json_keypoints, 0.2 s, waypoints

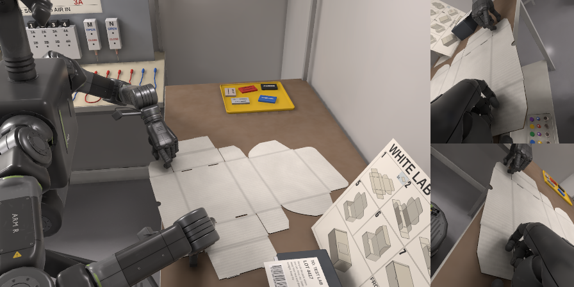R 360 -302 -2, 1 7 -100, 14 99 7, 29, tips 16 16 107, 16 77 107, 6 44 75, -10 40 66, -21 39 59. L 315 60 -2, 3 -6 -100, -37 93 -7, 29, tips 16 -17 107, 16 -77 108, 6 -44 74, -10 -40 66, -22 -39 60. Base. Camera 302 -920 720, 15 82 -56, 98 -20 -1
{"right": {"points": [358.5, -310.2, 117.9, 356.4, -326.2, -3.6, 363.2, -277.8, -0.2], "thumb": [16.0, 16.4, 107.0], "index": [16.1, 77.1, 107.2], "middle": [6.0, 43.7, 74.5], "ring": [-9.8, 40.2, 66.4], "little": [-20.8, 39.3, 59.4]}, "left": {"points": [311.4, 67.1, 117.7, 305.8, 82.3, -3.7, 324.1, 36.9, -0.4], "thumb": [16.1, -16.5, 106.7], "index": [16.1, -77.3, 107.5], "middle": [6.4, -43.7, 74.3], "ring": [-10.0, -40.3, 65.8], "little": [-21.5, -39.3, 59.8]}, "base": [0.0, 0.0, 0.000]}

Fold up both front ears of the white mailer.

{"right": {"points": [358.3, -309.0, 115.2, 355.8, -325.0, -6.3, 362.8, -275.4, -2.6], "thumb": [15.3, 15.1, 107.5], "index": [16.2, 77.4, 107.1], "middle": [6.8, 43.7, 74.1], "ring": [-9.8, 40.5, 65.6], "little": [-21.3, 39.5, 59.9]}, "left": {"points": [312.8, 65.0, 117.2, 306.8, 78.7, -4.4, 325.0, 33.8, -0.6], "thumb": [16.2, -16.8, 106.3], "index": [16.2, -77.7, 107.3], "middle": [6.3, -43.4, 74.2], "ring": [-9.7, -40.2, 65.9], "little": [-21.1, -39.2, 60.0]}, "base": [0.0, -0.1, 0.000]}
